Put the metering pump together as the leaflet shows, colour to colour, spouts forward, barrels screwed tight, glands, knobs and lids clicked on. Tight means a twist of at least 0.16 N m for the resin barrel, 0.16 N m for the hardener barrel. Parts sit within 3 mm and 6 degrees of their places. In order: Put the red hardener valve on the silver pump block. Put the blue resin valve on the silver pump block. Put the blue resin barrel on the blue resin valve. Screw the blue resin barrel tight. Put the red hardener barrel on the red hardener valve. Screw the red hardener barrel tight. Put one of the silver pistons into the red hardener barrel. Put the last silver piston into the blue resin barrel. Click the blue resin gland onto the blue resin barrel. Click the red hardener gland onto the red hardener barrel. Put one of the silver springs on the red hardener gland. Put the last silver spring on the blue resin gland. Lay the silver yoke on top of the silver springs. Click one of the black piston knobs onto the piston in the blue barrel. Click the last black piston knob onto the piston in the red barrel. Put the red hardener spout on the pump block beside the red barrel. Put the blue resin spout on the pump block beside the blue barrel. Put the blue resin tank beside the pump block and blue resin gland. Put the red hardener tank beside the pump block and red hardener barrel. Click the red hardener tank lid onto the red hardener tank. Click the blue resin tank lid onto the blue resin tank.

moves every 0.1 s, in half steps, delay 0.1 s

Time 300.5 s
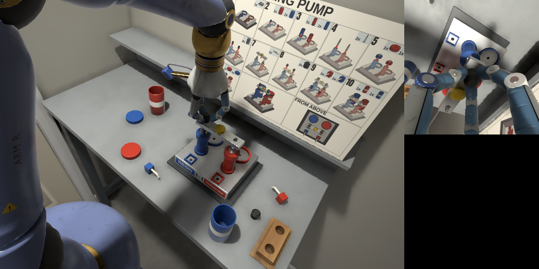C547 R509601362503600505564495576017t500485647i514508647m484509646e460512299

R500502500
R500502500
R500504500
hold
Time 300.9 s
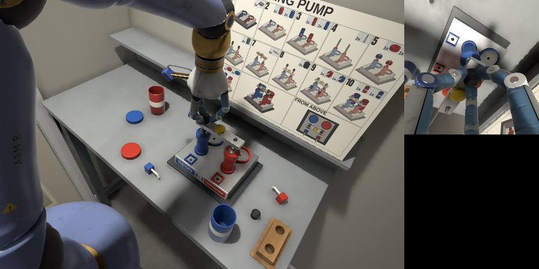C547 R509602362503600505564495576017t500485647i514508647m484509646e460512299

R500502500
R500504500t500511495i488492493m514493493
R500506500t500512494i486491492m515493492
Rt499513493i485490491m517492491
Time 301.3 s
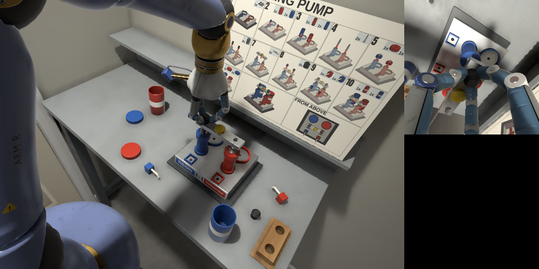C547 R509602362503600505564494576017t500485647i514508646m484509646e460512299

R500506500
R500500500
Rm516491492
hold
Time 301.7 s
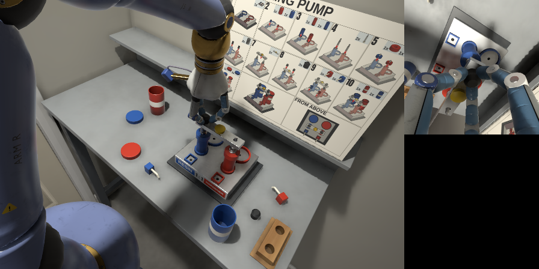C547 R509602362503600505564494576016t500486646i514508646m485510646e460512299

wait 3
R502502500i484492491
hold
R500504500
R500506500
hold
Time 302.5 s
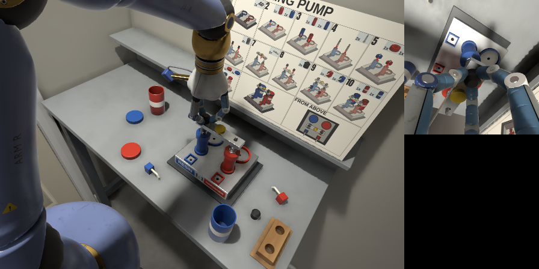C547 R509603362503600505564494576016t500486646i514508646m485510646e460512299

R500506500
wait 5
R500502500t500506497i492496496m508495496
R500498500t500499500i499500500m501500500
Ri501500500m499500500
Rt500499500i501501500m499501500
Rt500499500i501501500m498501500
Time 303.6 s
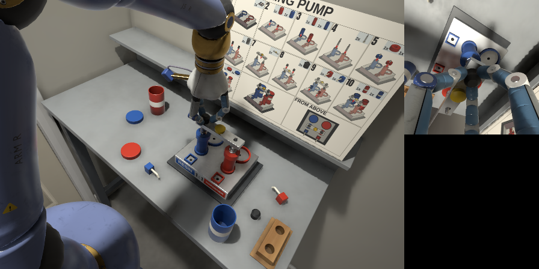C547 R509602362503600505564494576020t500484646i516509647m483510646e460512299

Rt500498500i502501500m498501500
Rt500490500i507504500m493504500
R500498500t500491500m494503500
R500494500m496502500
R500486500m499500500
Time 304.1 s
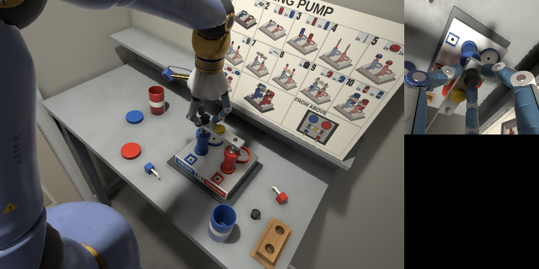C547 R509602362503600505564495576035t500475646i521512647m478514646e460512299

R502472500
R502460498
R507450491
R515448480
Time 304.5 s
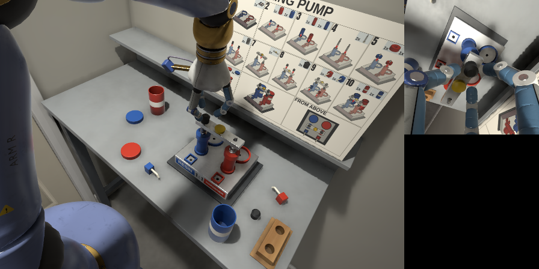C547 R510595362503600505564494577037t500474646i523513647m477514646e459511298

R532464462498500502500
R546486444
R556500435498500502500
R554504433498500502500
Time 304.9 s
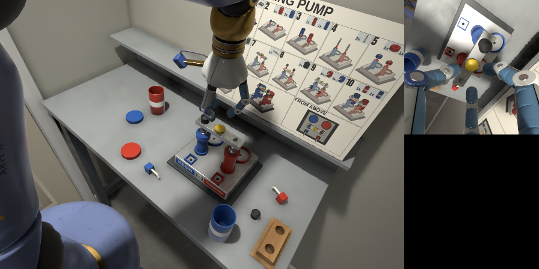C547 R518589353502600504564496577037t500474646i523513647m477513646e459510294

R554506433496500501500
R556508433496500501500
R554512433496500501500
R552518433
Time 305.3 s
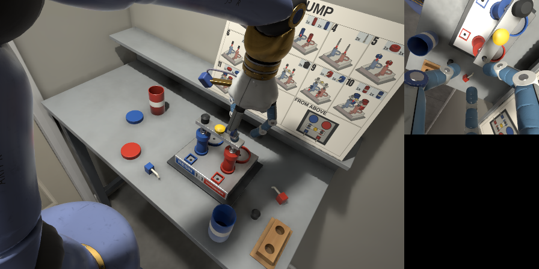C547 R530591338501600502564498577037t500474646i523513647m477513646e462511292

R549530438498500502500
R545542442498500502500
R540554449
R534562456498500500500
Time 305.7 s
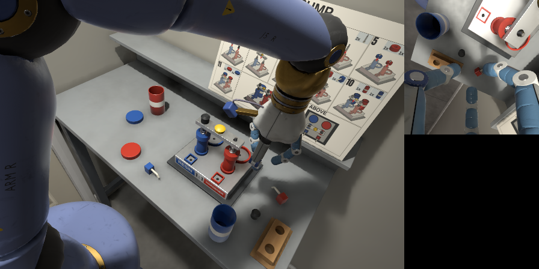C547 R540598325499600501564500577037t500474646i523513647m477513646e468512293

R527572463
R520576473
R510580483
R505582493
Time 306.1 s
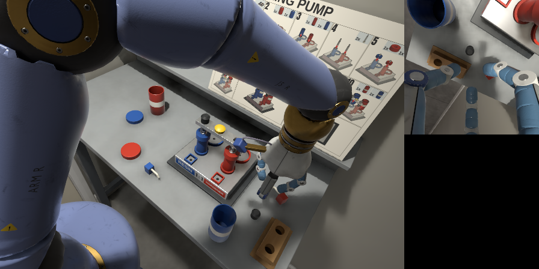C547 R545614318499600500564501577037t500474646i523513647m477513646e475516294

R500580498
R498572498
R498558498
R500544500
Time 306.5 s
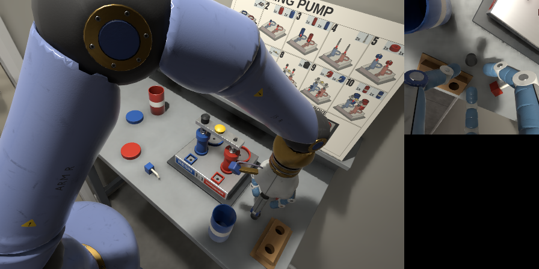C547 R546631318499600500564501577037t500474646i523513647m477513646e482520298

R500530500
R498518500
hold
R500502502
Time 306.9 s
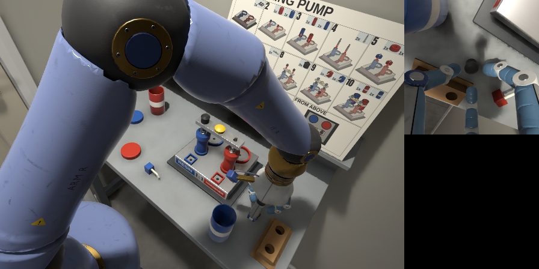C547 R545637317499600500564501577037t500474646i523513647m477513646e485522299

hold
R500500500
hold
R500504498
R498508498
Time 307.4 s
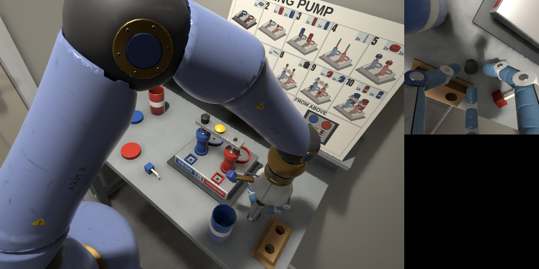C547 R545637318499600500564501577037t500474646i523513647m477513646e485522300

R498510500
R500510500
R500512500
R500512500
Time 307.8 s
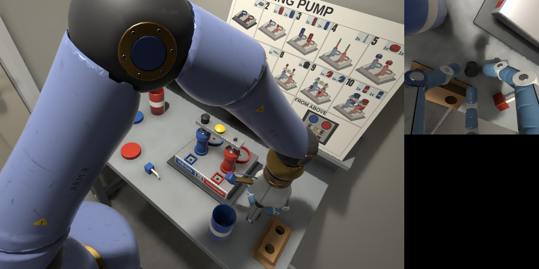C547 R545639317499600500564501577037t500474646i523513647m477513646e486523300

R500510500
R500510500
R500510500
R500512500
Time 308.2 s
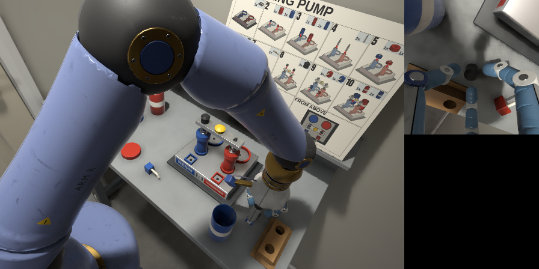C547 R545641317499600500564501577037t500474646i523513647m477513646e487524300

R500510500
R498508500
R498506500
R500504500
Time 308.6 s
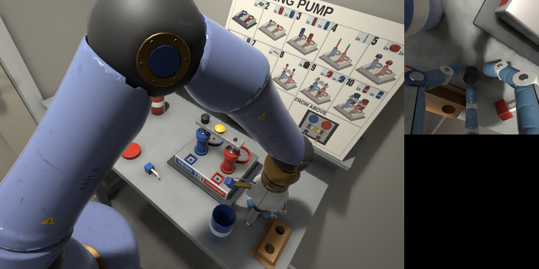C547 R545643317499600500564501577037t500474646i523513647m477513646e489525301

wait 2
R500500498
hold
R500500500
Rt500504500i495497500m504498500
hold
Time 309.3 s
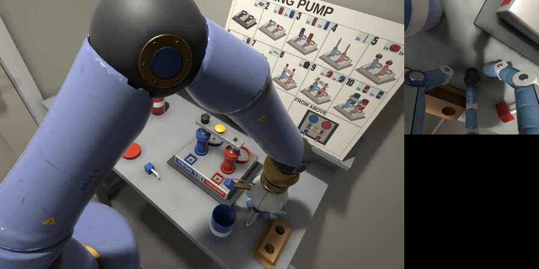C547 R545644317499600500564501577037t500474646i523513647m477513646e489525301

Rt500504500m504498500
Rt500504500i495497499m504497500
Rt500504500i495497500m504497500
Rt500504500
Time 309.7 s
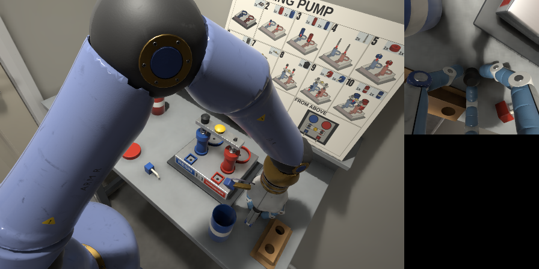C547 R545644317499600500564501577027t500479646i518510647m481511646e489525301

Rt500504500i496498500m504498500
Rt500502500i499500500m501500500
Rt500504498i493496496m506497497
Rt500509496i487493493m512493494
Rt500512494i483490490m516490491
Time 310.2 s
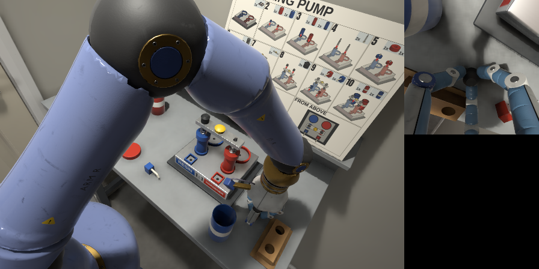C547 R545644317499600500564501577020t500482647i515509647m484509647e489525301

hold
Ri485491491m515492491
hold
hold
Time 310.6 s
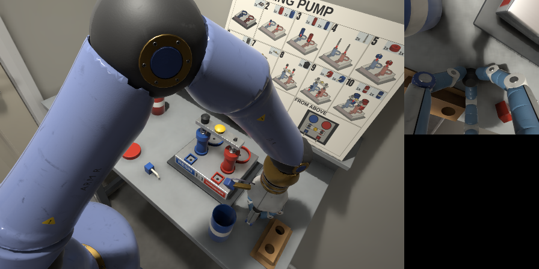C547 R545644317499600500564501577017t500483646i513508646m485508646e489525301

R500494500m515492492
R500486500
R500472500
R498460500
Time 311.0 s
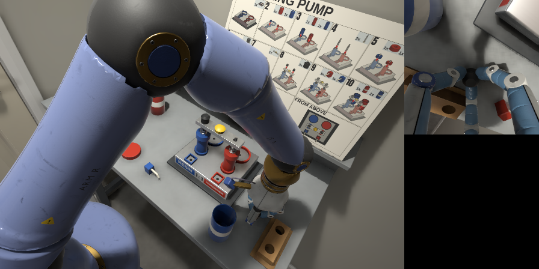C547 R545643317499600500564500577017t500483646i513508646m485508646e488525301

R498446500
R500434502
R499424504498500502500
R497418504
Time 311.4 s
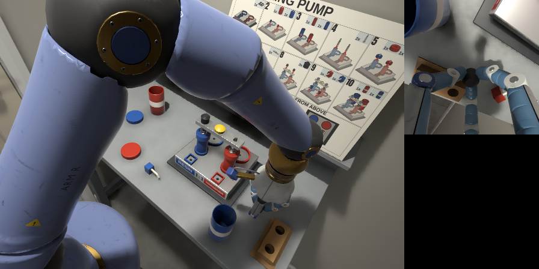C547 R545632318500600500564500577017t500483646i513508646m485508646e483520298

R497416508
R494416511
R492416517
R487418520
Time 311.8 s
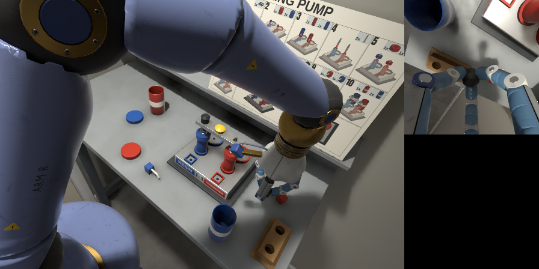C547 R544614319499600499564501577017t500483646i513508646m485508646e475516295

R484420524498500502500
R484424530
R478438543
R470454558
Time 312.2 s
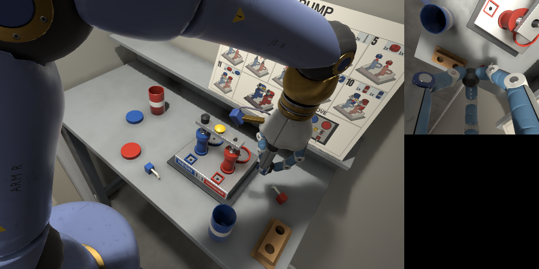C547 R541596324499600498564502577017t500483646i513508646m485508646e470513293

R464474568t500512494i486491492m514492492
R462492571
R464508568500500502500
R470518558
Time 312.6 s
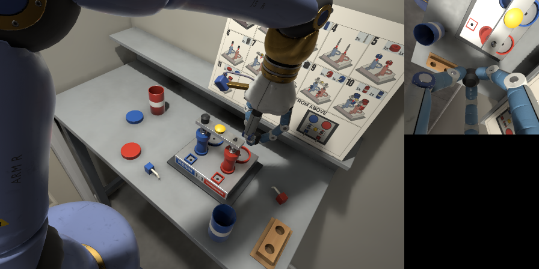C547 R534590338499600498564502577017t500483646i513508646m485508646e467513295

R478528541
R487534522500500500500
R495528509
R498518502
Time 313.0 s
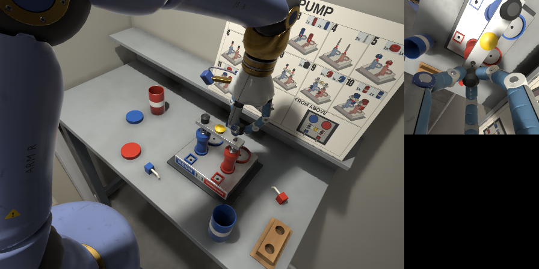C547 R528596347498600497564503577017t500483646i513508646m485508646e467514299

R500508500
hold
hold
hold
R500502498500500502500
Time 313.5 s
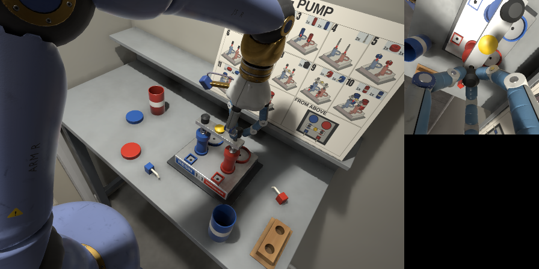C547 R528598347498600497564503577017t500483646i513508646m485508646e468514300

R502506498
R502506498502500502500
R500504500
R500504500
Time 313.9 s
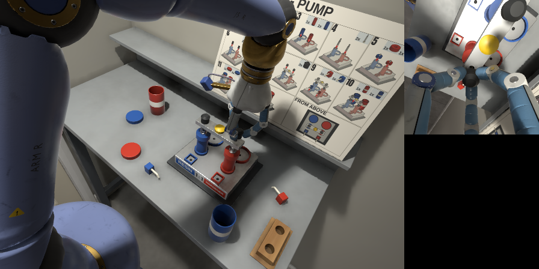C547 R529599347497600498564504577017t500483646i513508646m485508646e468515300

R500504500
R500504500
hold
R500502500
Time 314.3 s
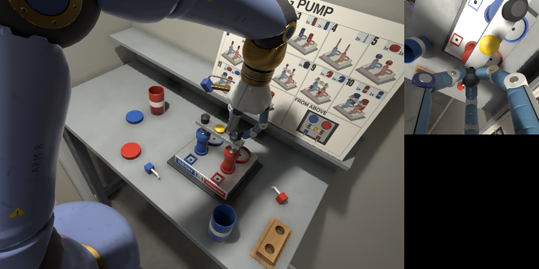C547 R529600347497600498564503577017t500483646i513508646m485508646e468515300

R500504500
hold
R500502500
R500502500
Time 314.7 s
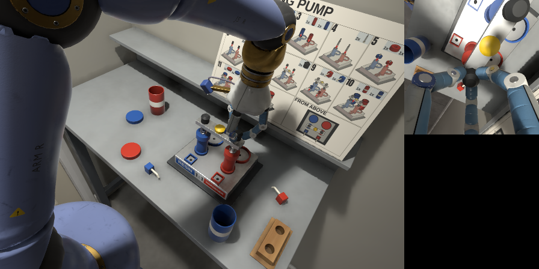C547 R529601347497600498564503577017t500483646i513508646m485508646e469515300

R500504500i487490492
R500504500
hold
R498502500
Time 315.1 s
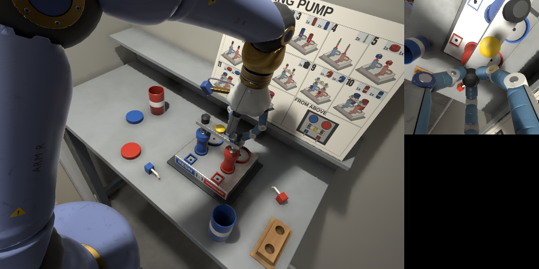C547 R529601347497600498564503577017t500483646i513507646m486508646e469515300

R498502500
R500502500
R500502500
R500502500
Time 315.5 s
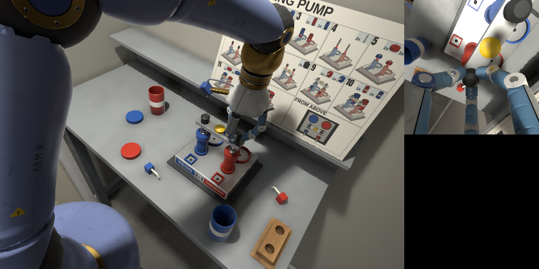C547 R528602347497600498564503577017t500483646i513507646m486508646e469515301

R500502500
hold
Rm513491493
hold
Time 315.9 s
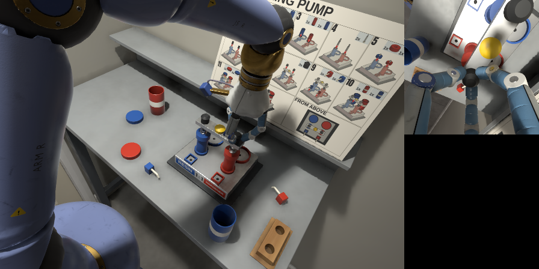C547 R528602347497600498564503577017t500483646i513507646m486508645e469515301

hold
R500502500
hold
R500502500
R500504500
hold
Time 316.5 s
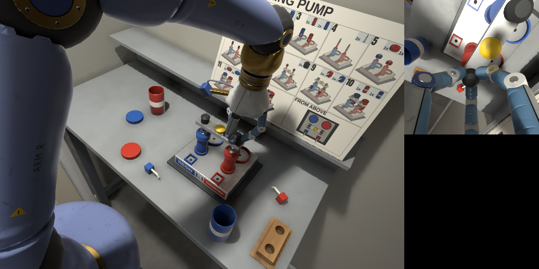C547 R528602347497600498564503577017t500483646i513507646m485508646e469515301

R500504500
R500506500
hold
hold
R502506500
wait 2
R500504500t500510495i490493495m510493495
